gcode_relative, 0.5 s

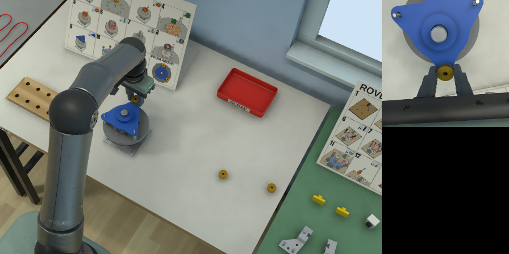R 540 115 953, 0 0 -100, 5 100 0, 26. Base. Camera -184 -446 2303, 46 24 -86, 51 -86 3

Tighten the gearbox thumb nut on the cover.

G91 G1 X0.5 Y0.6 Z0.0 A0.2 B0.1 C-61.0 S0.4
